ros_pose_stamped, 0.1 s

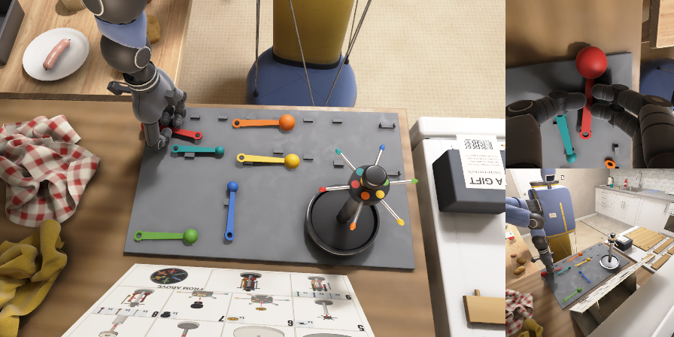R 705 -252 868, 0 0 -100, -100 4 0, 6, tips 0 -17 159, 15 12 160, -15 12 160. Base. Camera 1040 48 1555, -37 -12 -92, -21 98 -5
pose: {position: {x: 0.7049, y: -0.2520, z: 0.8685}, orientation: {x: 0.692, y: -0.722, z: 0.001, w: 0.002}}
gripper: {position: 0.0058}
thumb: {thumb_x: 0.0000, thumb_y: -0.0166, thumb_z: 0.1587}
index: {index_x: 0.0152, index_y: 0.0116, index_z: 0.1603}
middle: {middle_x: -0.0152, middle_y: 0.0119, middle_z: 0.1601}
base: {forward: 0.0000, left: 0.0000, turn_left: 0.000}

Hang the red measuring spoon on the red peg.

pose: {position: {x: 0.7116, y: -0.2357, z: 0.8887}, orientation: {x: 0.684, y: -0.727, z: 0.004, w: -0.055}}
gripper: {position: 0.0000}
thumb: {thumb_x: 0.0000, thumb_y: -0.0137, thumb_z: 0.1573}
index: {index_x: 0.0152, index_y: 0.0094, index_z: 0.1590}
middle: {middle_x: -0.0152, middle_y: 0.0095, middle_z: 0.1589}
base: {forward: 0.0000, left: 0.0001, turn_left: 0.000}
